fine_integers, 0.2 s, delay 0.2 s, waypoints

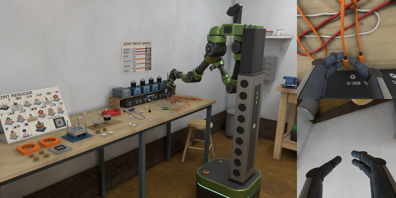R 492 -496 1092, 69 -41 -59, 34 91 -23, 23, tips 0 -20 145, 12 20 146, -12 20 146. L 673 32 849, 5 -1 -100, 14 99 0, 6, tips 0 12 145, 12 -11 146, -12 -12 147. Base. Camera -911 2062 1443, 66 -72 -24, -74 -67 0
49246,-49580,109166,2668,22293,-4541,2326,0,-2045,14520,1151,1991,14634,-1152,1992,14634,67315,3172,84866,2219,30872,-109,613,0,1186,14488,1152,-1122,14596,-1151,-1152,14656,0,0,0

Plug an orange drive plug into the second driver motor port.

49187,-49562,109203,2671,22286,-4540,2343,0,-2144,14564,1151,2086,14657,-1152,2086,14657,66893,3281,93751,3159,29675,718,0,0,92,13991,1152,-349,14316,-1151,-153,14258,6,-41,4
